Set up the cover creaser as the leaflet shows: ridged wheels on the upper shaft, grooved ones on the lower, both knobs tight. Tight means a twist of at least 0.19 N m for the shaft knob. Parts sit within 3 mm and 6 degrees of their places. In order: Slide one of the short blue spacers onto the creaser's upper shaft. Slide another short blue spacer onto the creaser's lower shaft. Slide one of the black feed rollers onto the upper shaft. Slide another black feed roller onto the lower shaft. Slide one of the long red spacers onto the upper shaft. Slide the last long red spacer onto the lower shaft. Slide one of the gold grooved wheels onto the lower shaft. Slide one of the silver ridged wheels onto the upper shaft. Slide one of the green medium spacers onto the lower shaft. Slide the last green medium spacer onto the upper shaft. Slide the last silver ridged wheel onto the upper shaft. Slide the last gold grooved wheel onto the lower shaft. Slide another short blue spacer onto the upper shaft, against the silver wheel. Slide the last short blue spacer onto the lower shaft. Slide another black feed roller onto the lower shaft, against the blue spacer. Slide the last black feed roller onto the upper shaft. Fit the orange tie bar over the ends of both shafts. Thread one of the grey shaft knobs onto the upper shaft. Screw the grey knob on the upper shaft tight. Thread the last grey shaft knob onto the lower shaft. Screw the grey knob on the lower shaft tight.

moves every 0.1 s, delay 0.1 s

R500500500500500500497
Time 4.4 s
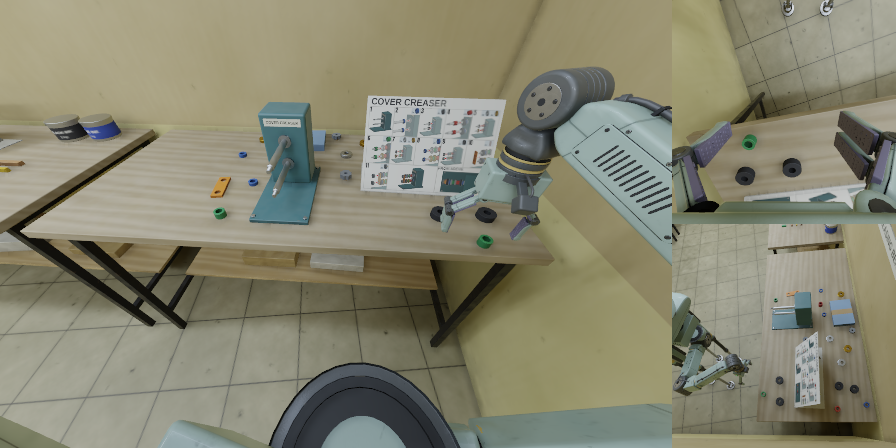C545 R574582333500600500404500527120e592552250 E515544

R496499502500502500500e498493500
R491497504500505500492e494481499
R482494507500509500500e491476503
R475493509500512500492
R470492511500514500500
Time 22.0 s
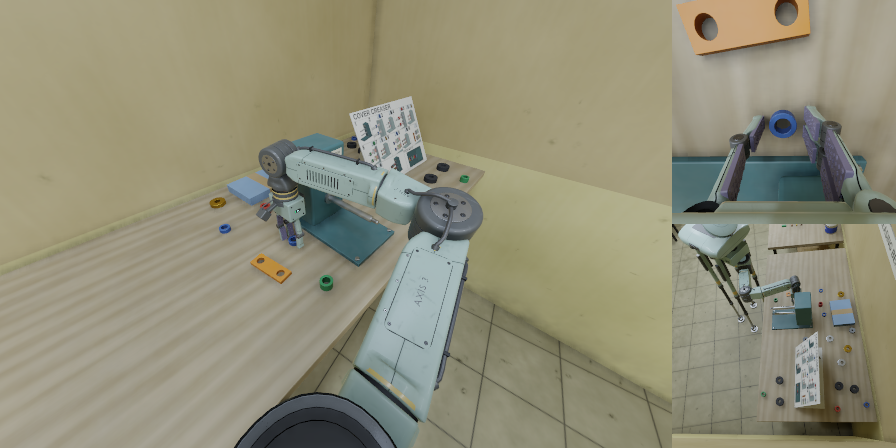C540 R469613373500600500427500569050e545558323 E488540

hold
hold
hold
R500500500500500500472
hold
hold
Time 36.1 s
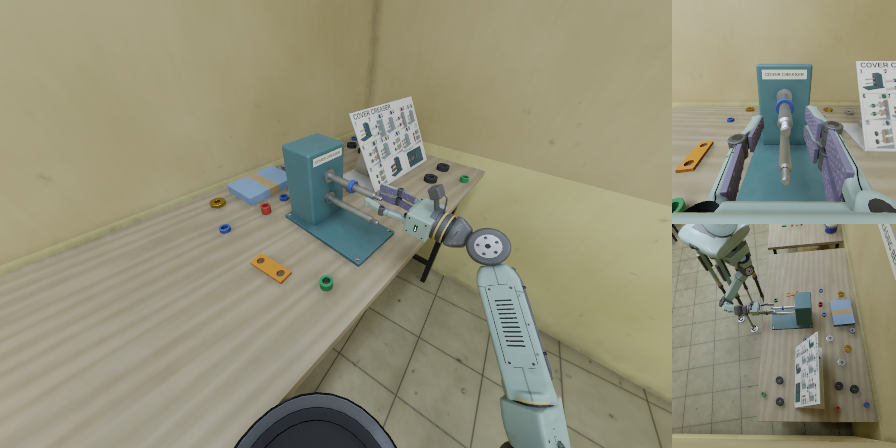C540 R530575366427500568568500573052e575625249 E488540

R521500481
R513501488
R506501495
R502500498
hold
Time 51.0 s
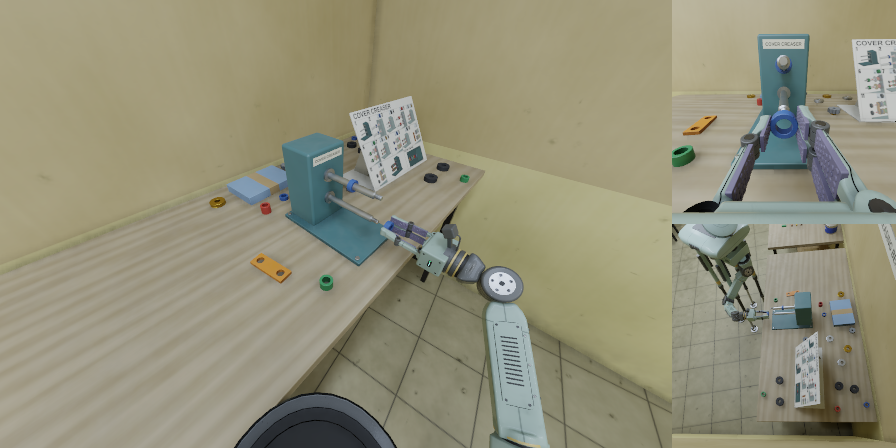C540 R537594361427499568568501573032e567636241 E488540

R495501505
R496500505
R496500504
R496500504
R495501504
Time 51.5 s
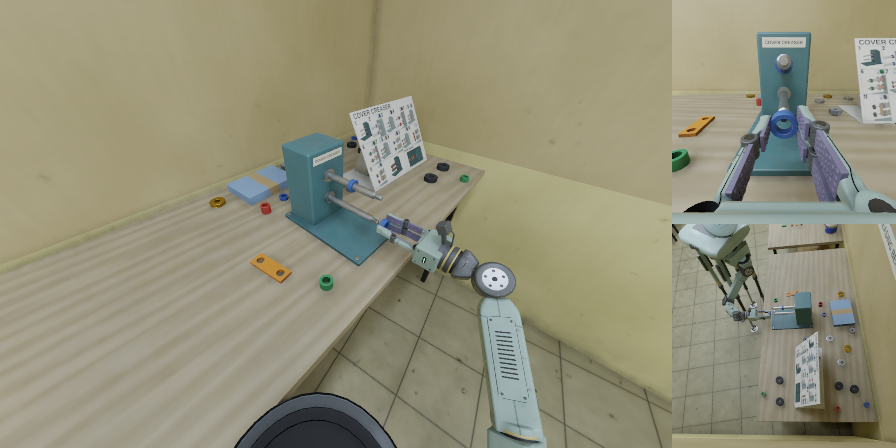C540 R534594363427500568568500573032e568636243 E488540

R495501504
R496500504
R496499504
R496500504
R496500504
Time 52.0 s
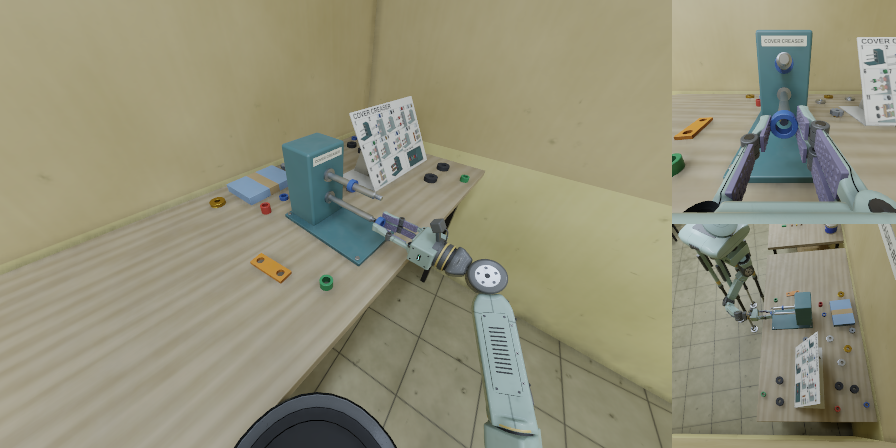C540 R532594365427500568568500573032e568636244 E488540

R495500504
R495500504e503497502
R495500504
R496500504
R496500504
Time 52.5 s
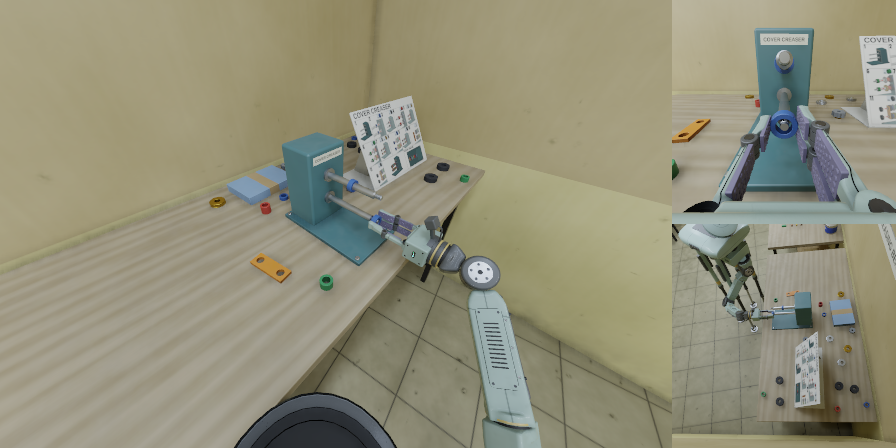C540 R530593367426500568568500574032e569635246 E488540

R496500504
R496499504
R496499504
R495499504
R495500504
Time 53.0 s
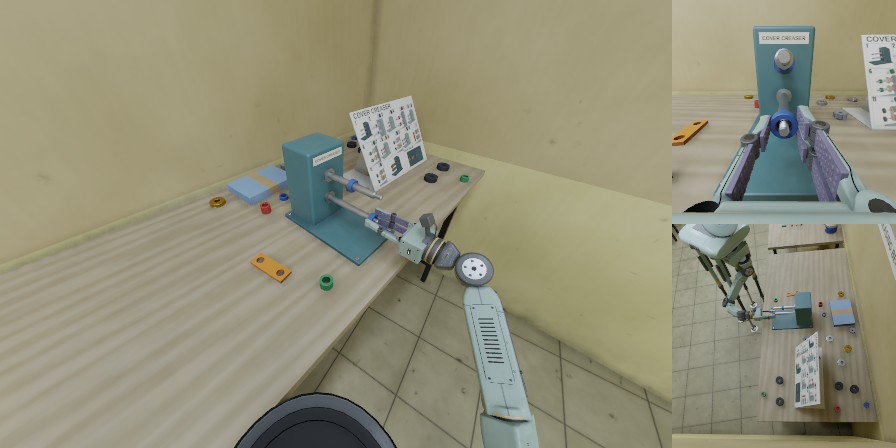C540 R527593370427500568568500573032e569634248 E488540

R495500504
R495500504
R495499504
R495499504
R495499505
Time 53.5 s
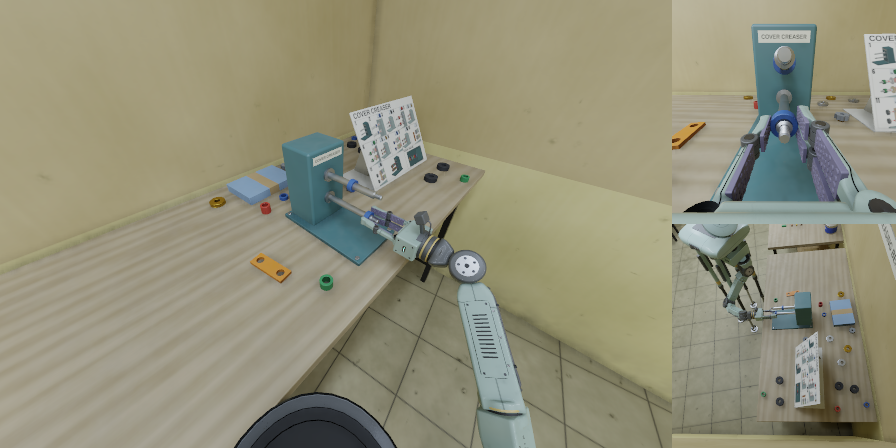C540 R525593372427500568568500573032e569634249 E488540

R495499505
R495500504
R496500503
R495500504
R495500504
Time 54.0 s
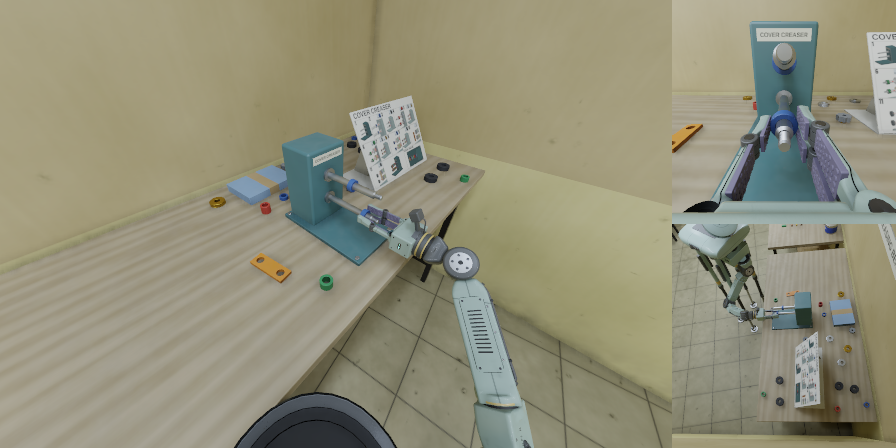C540 R523594374427500568568500573032e569634251 E488540

R495499504
R496499504
R496499504
R495499504
R495500505
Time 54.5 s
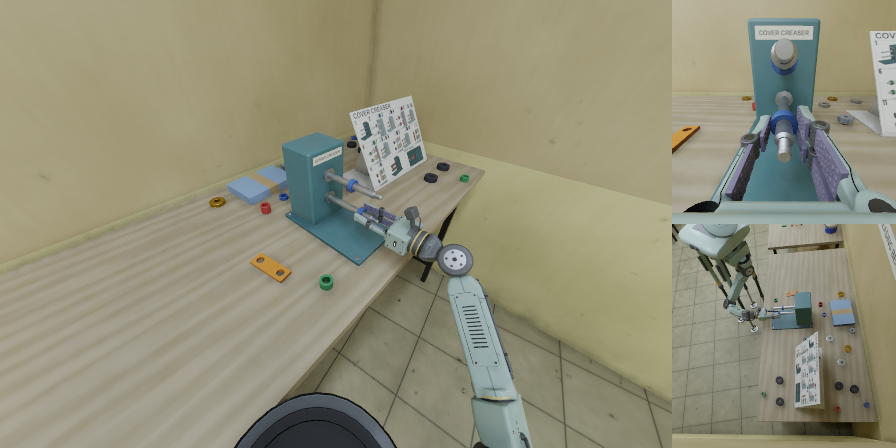C540 R520593376427500568568500573032e570634253 E488540

R495500505
R496500505
R496500504
R496500504
R495500504e503496503
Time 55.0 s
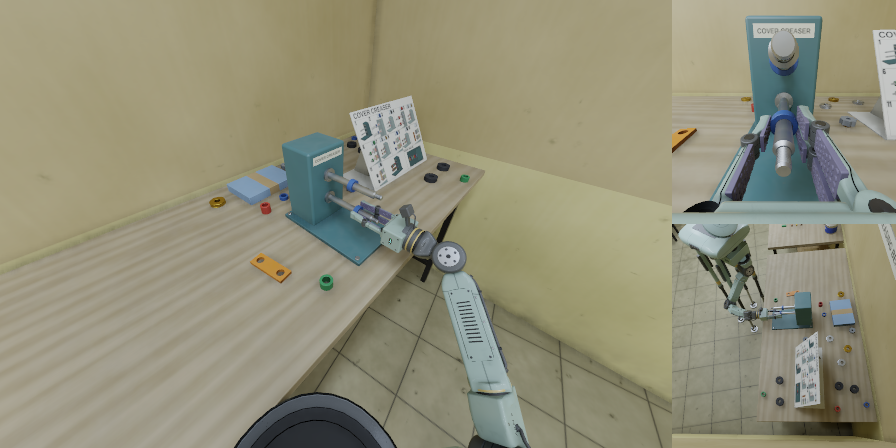C540 R518594378427500568568500573032e570633256 E488540

R495500504
R496500504
R496500505
R496500505
R496500504
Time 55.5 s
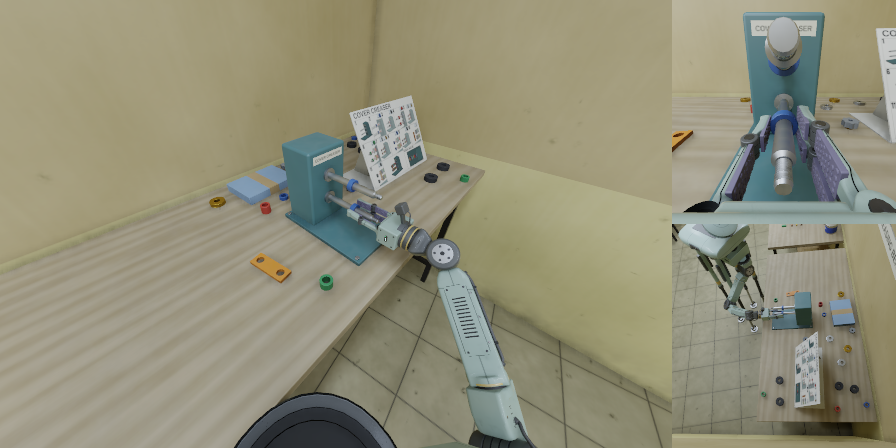C540 R516593380426500568568500574032e570632258 E488540

R497500503
R498500502
hold
hold
R500500500500500500520
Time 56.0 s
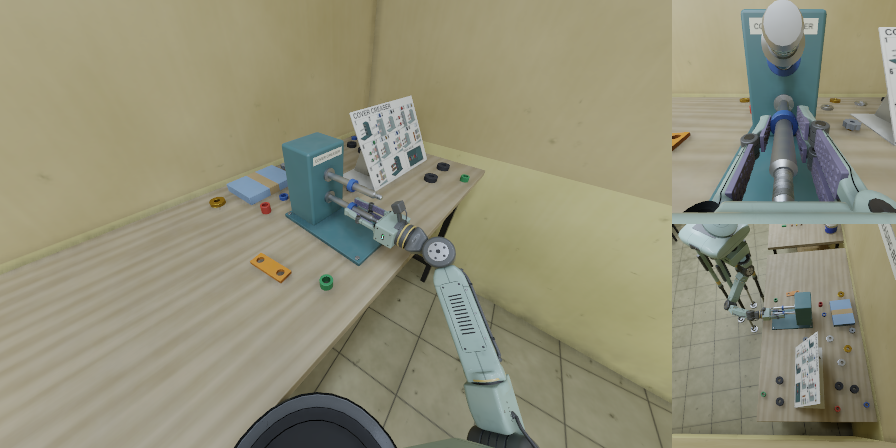C540 R515593381427500568568500573032e570632259 E488540

hold
hold
hold
hold
hold
